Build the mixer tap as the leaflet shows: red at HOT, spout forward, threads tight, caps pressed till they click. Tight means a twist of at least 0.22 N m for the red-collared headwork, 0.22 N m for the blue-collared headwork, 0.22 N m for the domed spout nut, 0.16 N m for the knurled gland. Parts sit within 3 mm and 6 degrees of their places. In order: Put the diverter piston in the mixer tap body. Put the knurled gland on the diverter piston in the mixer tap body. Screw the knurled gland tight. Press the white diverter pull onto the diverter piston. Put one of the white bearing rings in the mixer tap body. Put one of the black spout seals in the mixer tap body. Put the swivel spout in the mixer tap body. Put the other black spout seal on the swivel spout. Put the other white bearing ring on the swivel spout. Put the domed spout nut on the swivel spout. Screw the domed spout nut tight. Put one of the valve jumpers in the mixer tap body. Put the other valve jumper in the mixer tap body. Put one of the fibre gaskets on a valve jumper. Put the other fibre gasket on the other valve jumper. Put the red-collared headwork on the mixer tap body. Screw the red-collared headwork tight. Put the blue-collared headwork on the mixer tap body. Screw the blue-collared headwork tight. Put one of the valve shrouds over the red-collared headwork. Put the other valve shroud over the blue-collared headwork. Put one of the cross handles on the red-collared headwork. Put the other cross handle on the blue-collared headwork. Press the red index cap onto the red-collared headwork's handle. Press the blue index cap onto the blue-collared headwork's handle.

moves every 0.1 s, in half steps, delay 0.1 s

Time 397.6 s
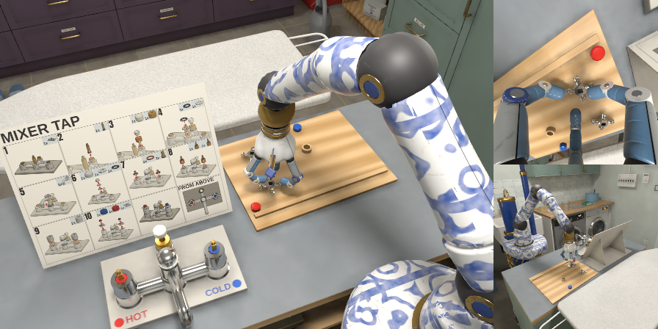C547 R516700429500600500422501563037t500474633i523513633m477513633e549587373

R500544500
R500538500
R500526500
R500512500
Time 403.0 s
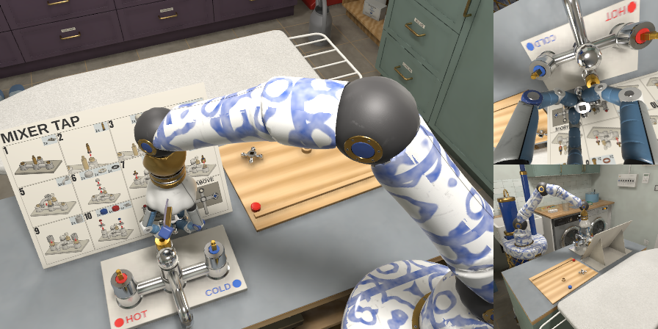C547 R465679381498600504412496548014t500494631i517508632m482508632e535586348

R425494428502492503500
R433502435501492502500i490498494
R443508445500494503500t500501499m511498494
R459516461
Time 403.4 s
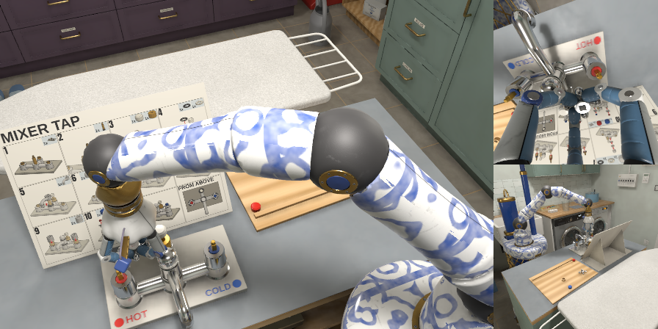C547 R450678367497600504410495543014t500494631i517509632m482508632e527593343

R475518476500498503500
R490512490
hold
hold
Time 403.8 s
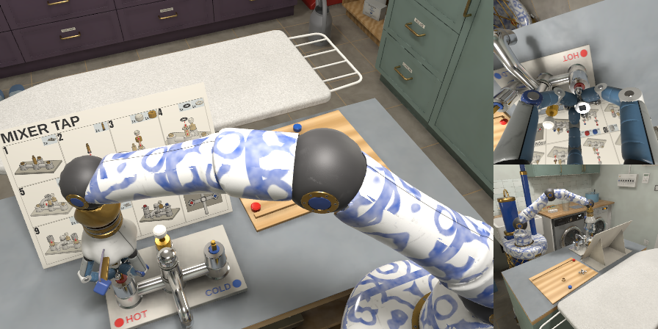C547 R443681361496600504409494542014t500493631i517508632m482508632e523597341

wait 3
R500500500
Rt500501500
hold
Ri490497494
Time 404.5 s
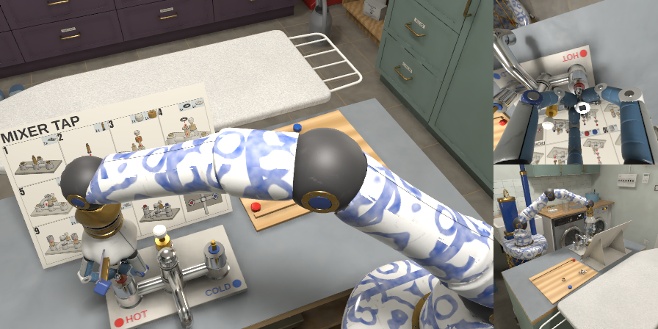C547 R443681361495600504409494542014t500493631i517508632m482508632e523597342

hold
R500502500499498498500
R502506499496496495500
R500508500498496494500
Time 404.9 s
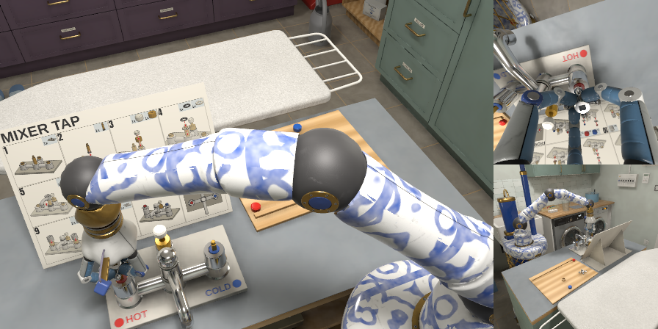C547 R443681361496600504409494541014t500493632i517508632m482508632e523597342

R500508500498498494500
R501506502498498497500
R500506503
R501508502
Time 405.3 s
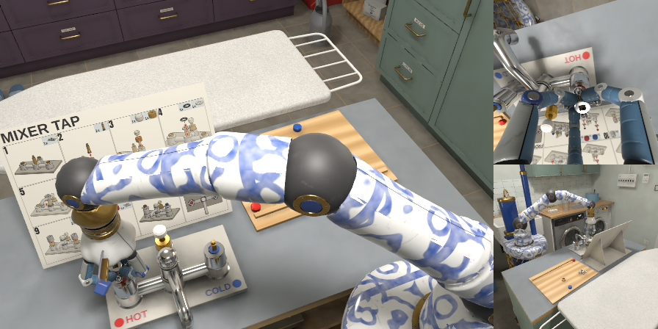C547 R444683361499600502408499539014t500493632i517508632m483508632e521600343

R500514500
R500514500
R500510500
R500508500i490499495
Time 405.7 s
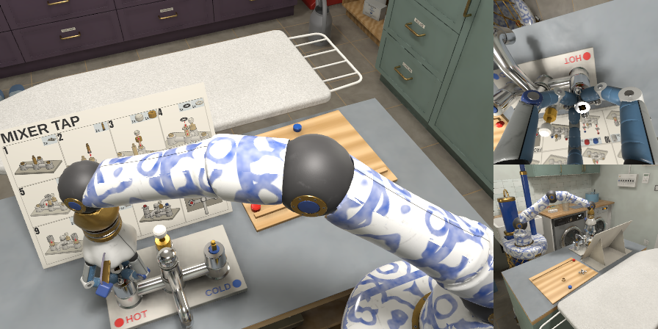C547 R444685361499600501408499539014t500493632i517507631m483507632e520601343

hold
hold
hold
hold
hold
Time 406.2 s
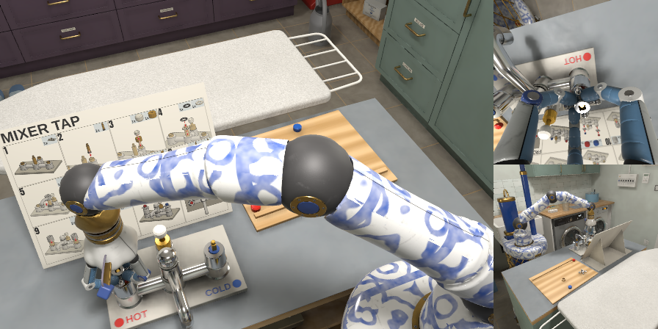C547 R444686361499600502408499539014t500493632i517507631m483507632e520601343

hold
R501506502
R501514502
R500518500
R498514501
R500508500
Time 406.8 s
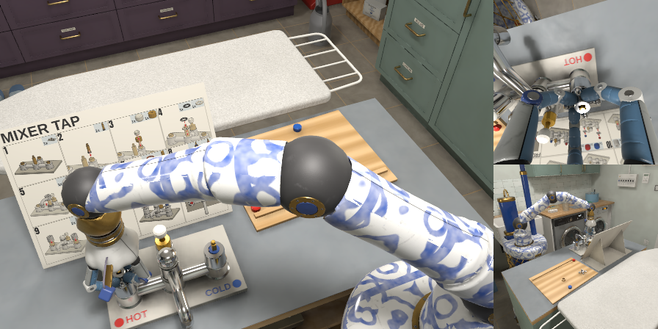C547 R444689361499600502408499539014t500493632i517507632m483507632e520602343

hold
Ri489499495
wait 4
R501504502i494500497m505499497
Rt500500499i499500500m501500500
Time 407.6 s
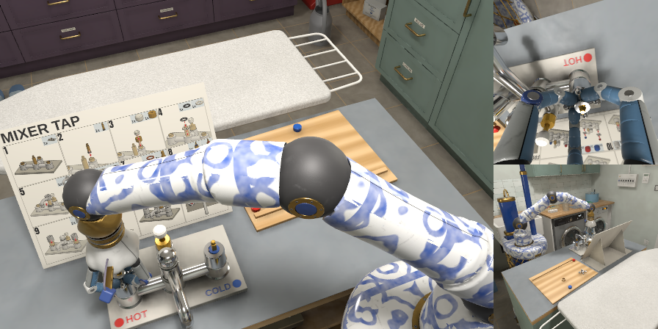C547 R444689361499600502408499539014t500493632i517507631m483507631e520602343

Rt500499500i501500500m499500500
Rt500498500i502501500m498501500
R500502500t500497500
Rt500497500i502502500m497502500
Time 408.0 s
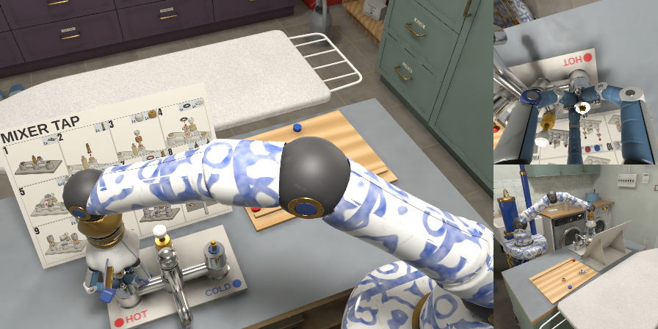C547 R444690361499600502408499539016t500492632i518508631m482508631e520602343

Rt500487501i508506501m492505501
Rt500485502m493505501
Rt500488501i504504501m497504501
Rt500495500i499501501m501501501
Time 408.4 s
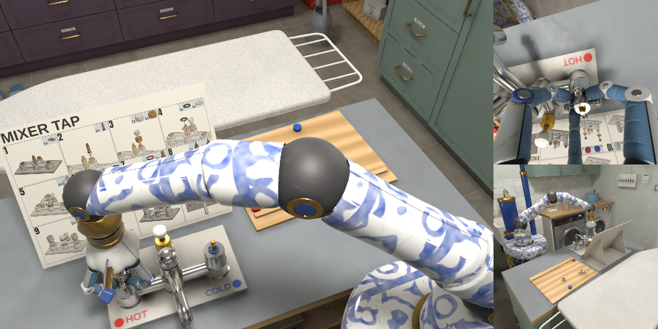C547 R444690361499600502408499539034t500480633i525512632m476512632e519602343

R500496500i497499500m503500500
R500490500i496499500m503499500e501498492
R500480500
R500472500
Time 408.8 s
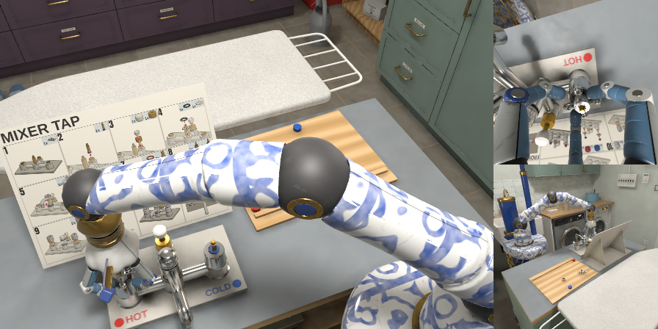C547 R444689361499600501408499539036t500475633i523513633m477513633e520602343

R501470502
R501472502
R500480500
hold
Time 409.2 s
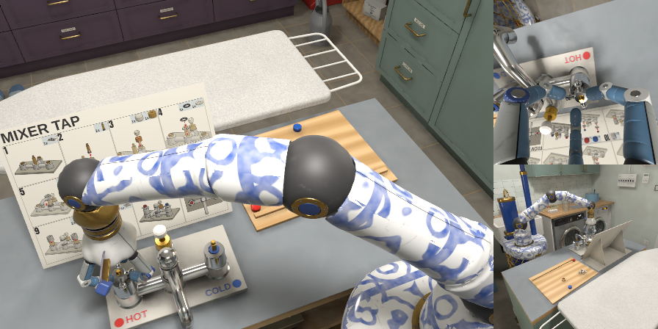C547 R444683361499600502408499539034t500475633i521513633m478513633e521600342

hold
hold
R519492506500496500500t500498500i502500500m499501500
R541484512500490500500
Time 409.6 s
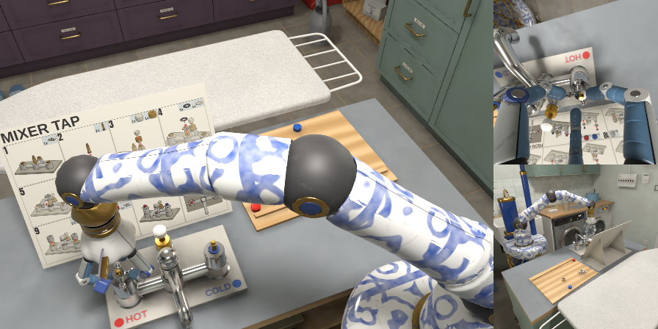C547 R444682361499600501408499539034t500475633i521513633m478513633e521600342

R564476523500484500500t500499500
R578472532500478500500
R589470544500476500500
R592470552499474498500
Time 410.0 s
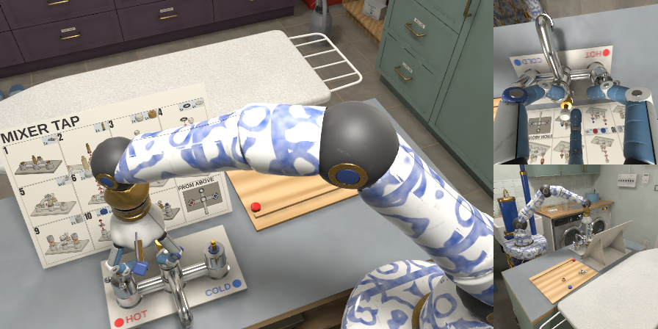C547 R458677366498600501404498527037t500474633i523513633m477513633e531589344

R592474559500474497500
R590478566500474497500
R585482572500474497500
R581486577500472497500
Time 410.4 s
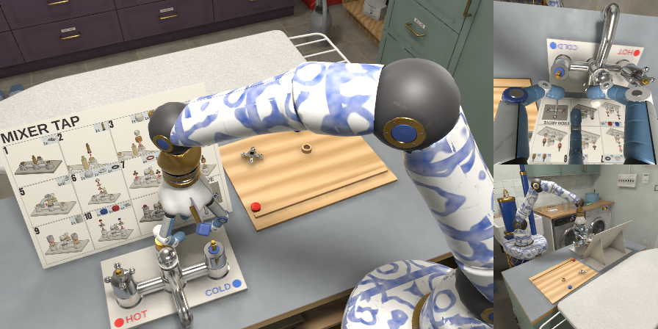C547 R477672379498600501400498508037t500474633i523513633m477513633e545579348

R576492583500472497500
R569496588500474497500
R563502593499474498500
R555508596499474498500
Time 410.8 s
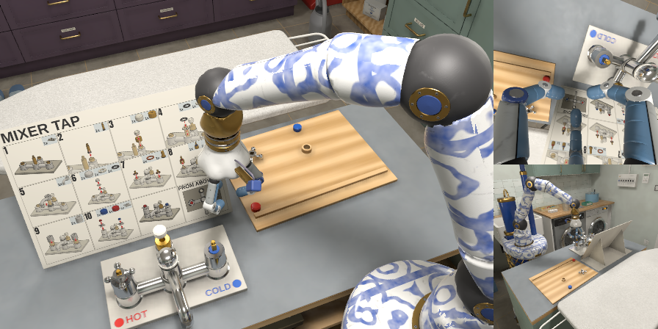C547 R492671396499600500401499488037t500474633i523513633m477513633e554575353

R549512601500472497500e497514540
R543518603502472499500
R535524603502474499500
R528528606502474499500
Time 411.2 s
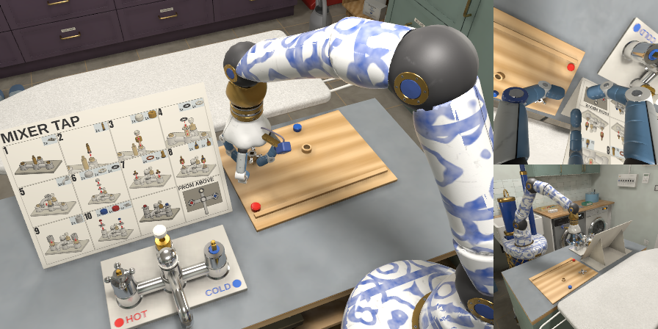C547 R502674417500600499405500469037t500474633i523513633m477513633e554578362

R519534605502474499500
R513540602503476500500
R507546599503476500500
R501552596501476502500
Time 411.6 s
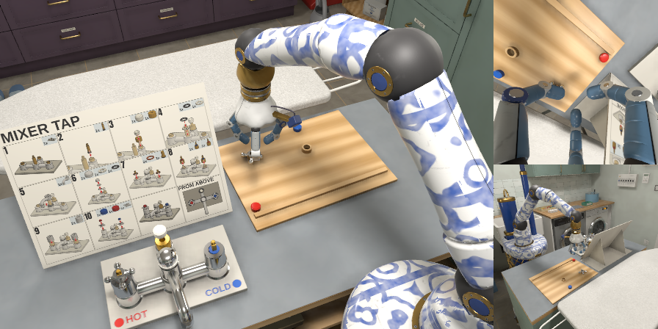C547 R506681438501600499412500452037t500474633i523513633m477513633e551587376

R495558585501478502500
R493560569503482500500
R493552545503488500500
R495540524503494500500
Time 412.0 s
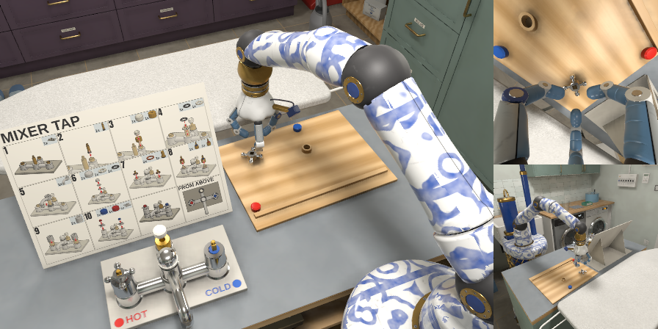C547 R506693455501600499421500439037t500474633i523513633m477513633e548602391

R497524510
hold
hold
hold
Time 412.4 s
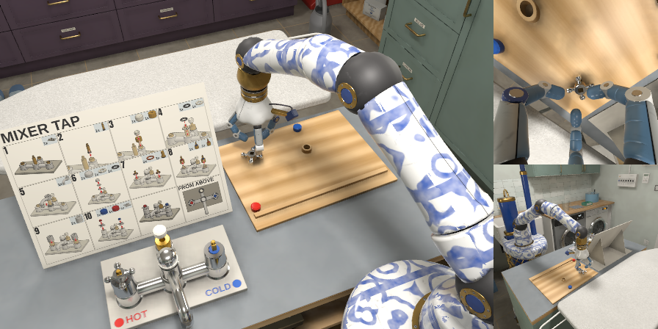C547 R505698457501600500422501438037t500474633i523513633m477513633e547607394

hold
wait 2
R499514498
R498530497500502500500
R498542497
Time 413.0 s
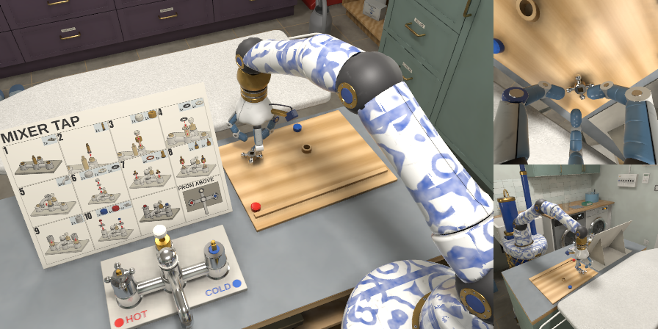C547 R505698457501600500422501438037t500474633i523513633m477513633e547607394

R500544500500502500500
R502538499
R500526500
R500514500
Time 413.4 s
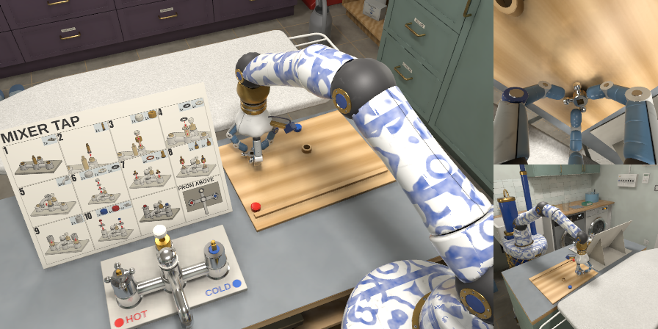C547 R505707457501600500421501439037t500474633i523513633m477513633e546611395

hold
hold
hold
Rt500506500i495498500m504497500
hold
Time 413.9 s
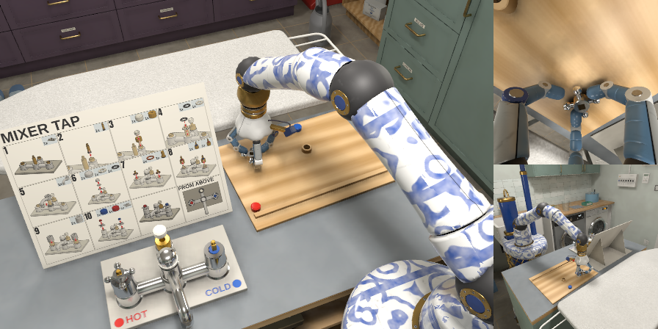C547 R505709457501600500421501439037t500474633i523513633m477513633e546612396

Rm504497500
Rt500503500i495498500m504498500
Rt500503500i496498500m504498500
Rt500503500i499500500m501500500
